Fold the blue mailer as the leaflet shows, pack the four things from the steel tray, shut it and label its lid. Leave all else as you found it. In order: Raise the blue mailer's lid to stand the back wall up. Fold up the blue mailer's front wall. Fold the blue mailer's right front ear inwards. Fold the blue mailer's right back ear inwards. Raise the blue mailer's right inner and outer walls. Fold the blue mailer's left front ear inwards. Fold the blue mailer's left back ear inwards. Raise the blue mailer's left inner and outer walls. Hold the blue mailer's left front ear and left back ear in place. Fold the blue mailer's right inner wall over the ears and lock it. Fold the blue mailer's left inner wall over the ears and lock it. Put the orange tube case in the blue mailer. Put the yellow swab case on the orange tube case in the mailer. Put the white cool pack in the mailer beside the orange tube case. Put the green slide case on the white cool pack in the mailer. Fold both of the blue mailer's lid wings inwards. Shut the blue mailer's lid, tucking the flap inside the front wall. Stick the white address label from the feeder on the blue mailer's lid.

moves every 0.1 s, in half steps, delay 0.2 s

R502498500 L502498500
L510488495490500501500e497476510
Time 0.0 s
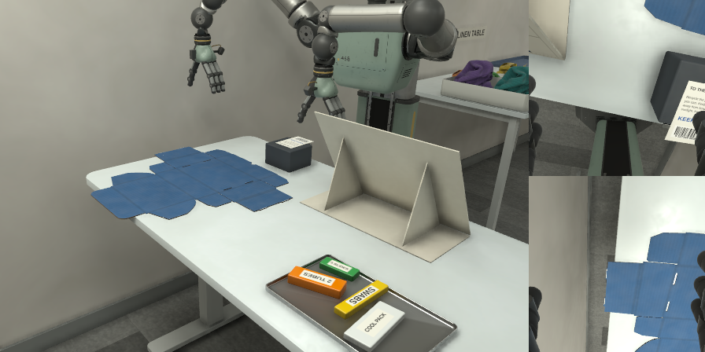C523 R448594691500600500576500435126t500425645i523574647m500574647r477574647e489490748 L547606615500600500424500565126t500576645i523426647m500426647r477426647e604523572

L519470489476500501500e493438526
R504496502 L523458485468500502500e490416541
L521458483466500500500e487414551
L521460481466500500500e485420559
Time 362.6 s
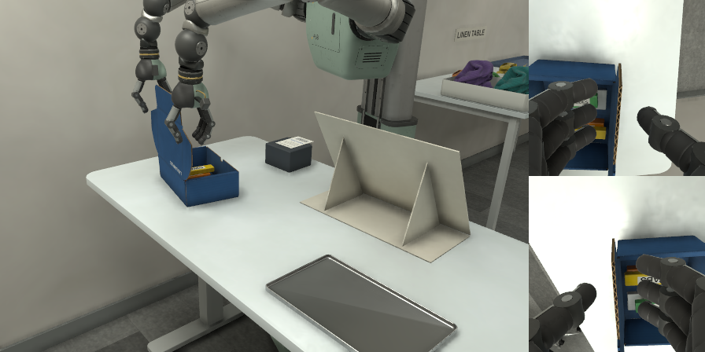C523 R417597619503599490588502548034t500473645i523525646m500525647r477525647e459502684 L455597549492599508412497452034t500527645i523475647m500475646r477475647e527500518

R502518498 L500520504
R502508502
hold
hold
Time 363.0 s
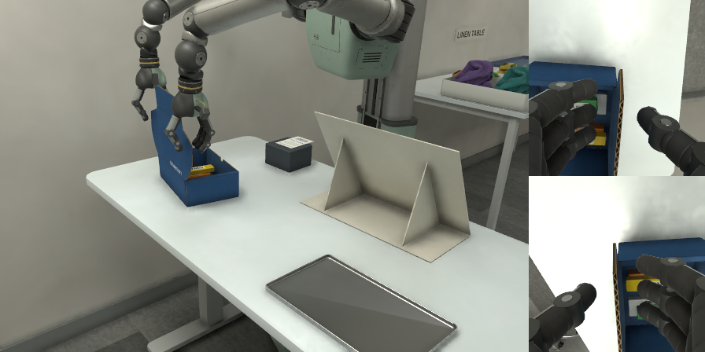C523 R417603618503599490588502548034t500473645i523525646m500525647r477525647e458506682 L455603549493599509412498452034t500527645i523475647m500475646r477475647e525503518

hold
hold
R502498500t500501500i500499500m500498500r500498500 L502500500t500498500i500502500m500501500r500503500
Rt500504500i500495500m500495500r500495500 Lt500494500i500505500m500504500r500506500
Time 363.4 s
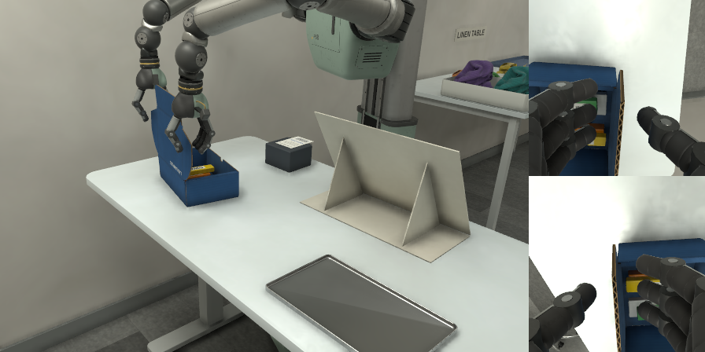C523 R417603618503599490588502548034t500473645i523525646m500525647r477525647e458506683 L455603549493599509412498452034t500527645i523475647m500475646r477475647e525503517

Rm500495500r500495500
Rt500504500m500495500r500495500 Lt500494500i500505500m500504500r500506500
Rt500504500i500495500m500495500r500495500 Lt500494500i500505500m500504500r500506500
Rt500504500m500495500r500495500 Lt500494500i500505500m500504500r500506500
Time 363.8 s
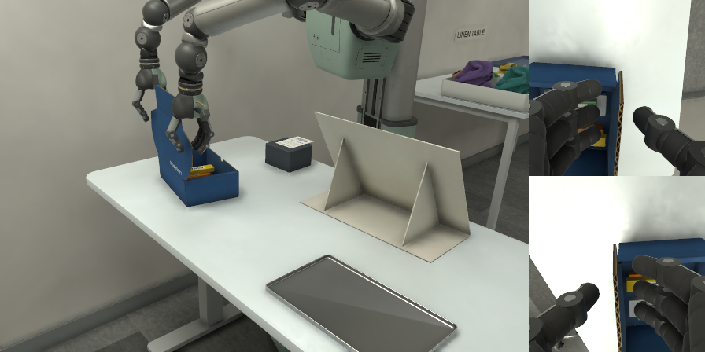C523 R417603618503599490588502548028t500476645i523522646m500522647r477522647e458506682 L455603549493599509412498452028t500523645i523479647m500478646r477479647e525503517

Rt500504500i500495500m500495500r500495500 Lt500494500i500505500m500504500r500506500
Rt500504500i500495500m500495500r500495500 Lt500494500i500505500m500504500r500506500
Rt500504500i500495500m500495500r500495500 Lt500495500i500505500m500504500r500506500
Rt500504500i500495500m500495500r500495500 Lt500495500i500505500m500504500r500506499
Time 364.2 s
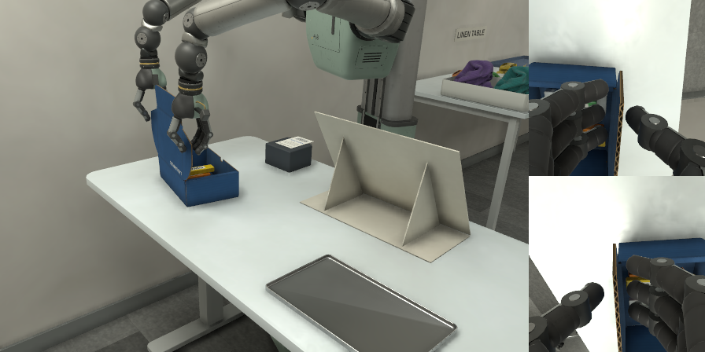C523 R417603618503599490588502548018t500480644i523516646m500516647r477516647e458506682 L455603549493599509412498452016t500516645i523485647m500482646r477487647e525503517

Rt500504500i500495500m500495500r500494500 Lt500494500i500505500m500504500r500506499
Rt500504500i500495500m500495500r500494500 Li500505500m500504500r500505500
Rt500504501i500495500m500495500r500494500 Lt500499500i500505500m500504500
Rt500504501i500495500m500494500r500495500 Li500505500m500505500r500500499
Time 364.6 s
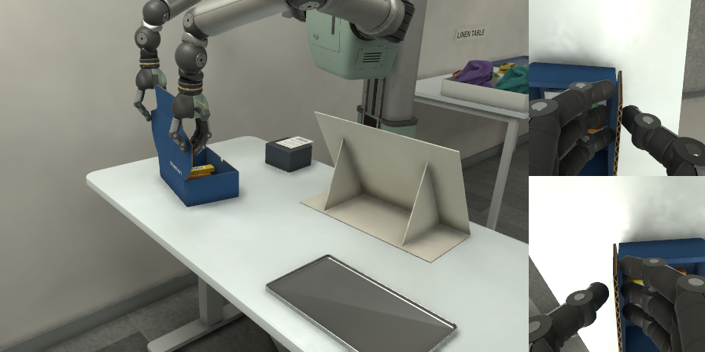C523 R417603618503599490588502548009t500484644i523511647m500511647r477511647e458506682 L455603549493599509412498452008t500512645i523489647m500486646r477492647e525503517

Rt500504500i500495500r500499499 Li500500499m500505500
Rt500505500 Lm500505500r500499499
Rt500505498i500498499m500497498r500496498 Lm500505500
Rt500514493i500494497m500492496r500490497 Lt500489495i500506498m500503498r500504498
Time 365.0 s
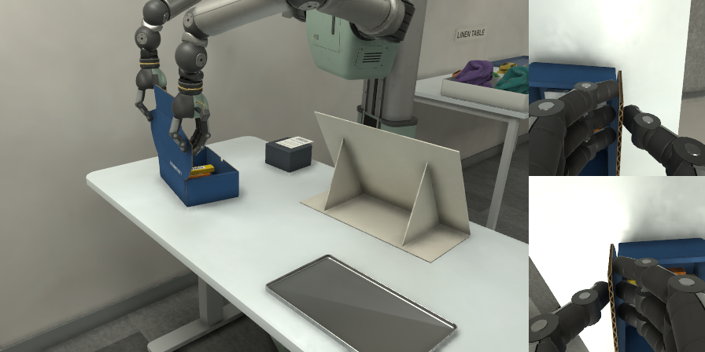C523 R417603618503599490588502548000t500488645i523506647m500506647r477506647e458506683 L455603549493599509412498452002t500512646i523492647m500492647r477493646e525503517

Rt500521488i500490495m500488494r500486495 Lt500481491i500511497m500507496r500509497
Rt500523487i500489494m500487494r500486494 Lt500475486i500514495m500510494r500512495
Ri500488494m500486493r500486494 Lm500511495
Li500513494m500511495r500512495
hold
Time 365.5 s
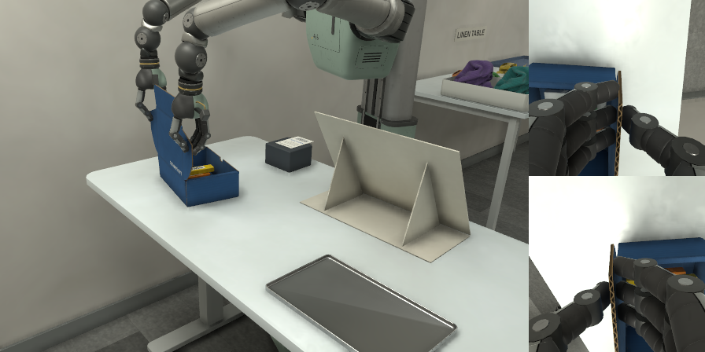C523 R417603618503599490588502548000t500490645i523505646m500505647r477505647e458506682 L455603549493599509412498452000t500509645i523494646m500494646r477494646e525503517

Rm500487494
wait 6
R502496502
hold
hold
hold
R504498504500512500500 L506498504500488500500
R508498506500524500500 L510498505500474500500t500478487i500514493m500510495r500512494
R510498507500530500500 L510498507500470500500
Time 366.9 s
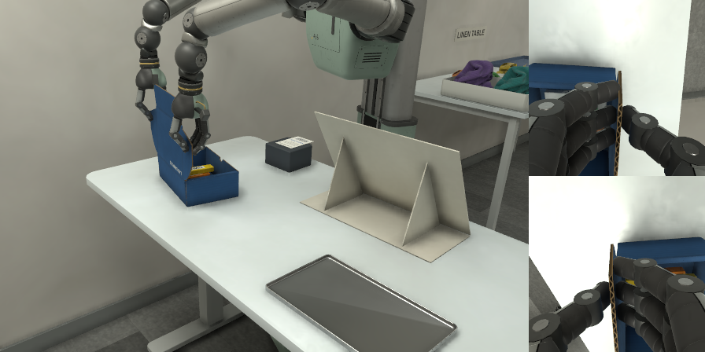C523 R417603618503599490588502548000t500490645i523505646m500505647r477504647e458506683 L455603549493599509412498452000t500509645i523494646m500494646r477494646e525503517

R512498507500530500500 L508498508500472500500
R512498505500528500500 L510498507500472500500
R512498503500528500500 L510498507500470500500
R512498503500530500500 L510498507500470500500
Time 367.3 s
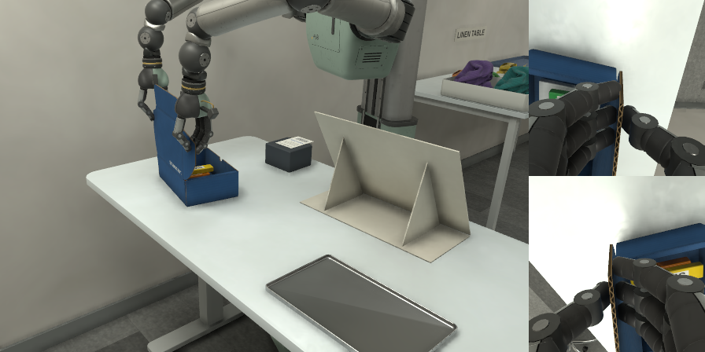C523 R419603619502599489595502530000t500490645i523504646m500505647r477505647e458507686 L456603550491599508423498436000t500509645i523495646m500494646r477494646e526505516

R512498503500530500500 L511496509498472500500t500478488i500512494r500515493
R512500503502530500500 L509496510500472500500e492498506
R512500503502528500500 L509498510500472500500
R512500503500528500500 L507498510500472500500
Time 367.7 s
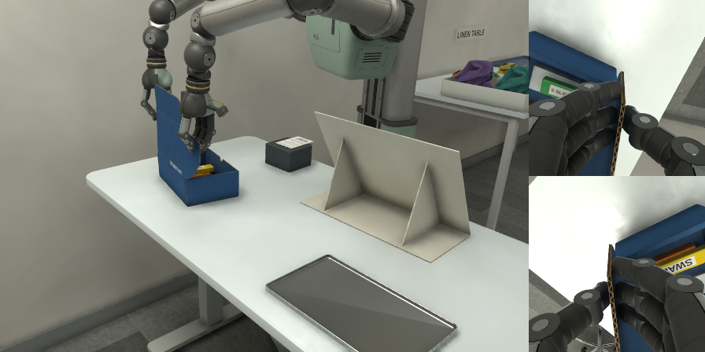C523 R421603619499599489600502508000t500490645i523504646m500505647r477505647e458509689 L458603552490599505439498420000t500509645i523496646m500494646r477493646e527506515

R512498503500528500500 L507498512500472498500
R512498501500530500500 L507498512498470498500
R512500499500530500500 L507498512498470500500
R510500497502528500500e501500490 L505498512500470500500
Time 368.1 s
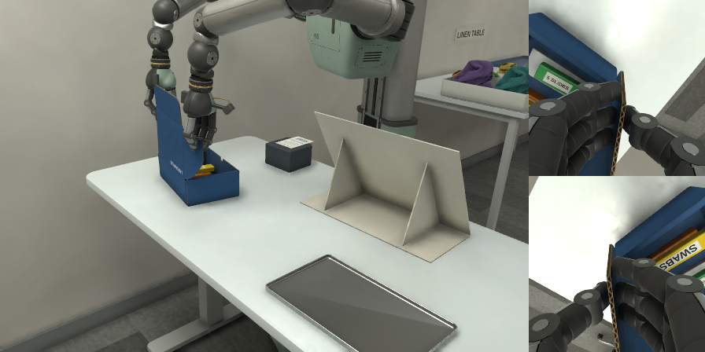C523 R423603619497599489599501487000t500490645i523504646m500505647r477505647e457510691 L459603554489599504457498410000t500509645i523496645m500494646r477493646e527506515

R510500497502528500500i500491496r500485493 L503498510500472500500
R508500498500518500500 L502498506500484500500
R504500500500506500500
hold
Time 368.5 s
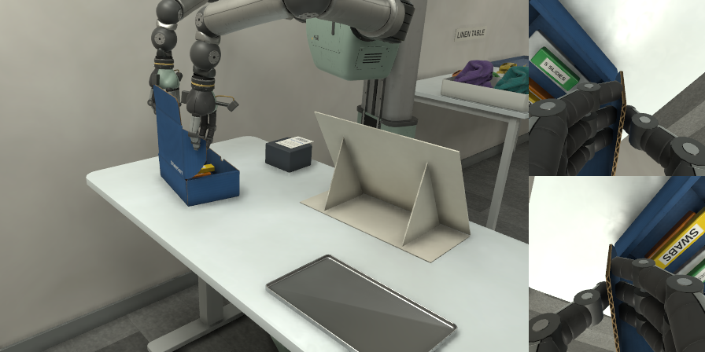C523 R425603619495599490594501466000t500490645i523504646m500505647r477505647e457510691 L460603556488599501478498403000t500509645i523496645m500494646r477493646e526508516

hold
R508498494502514502500 L502498506500486500500
R513498489502526502500 L501498510500472500500t500479488i500511495m500509496r500516492
R515498487500530500500 L501498512500470500500e485498515
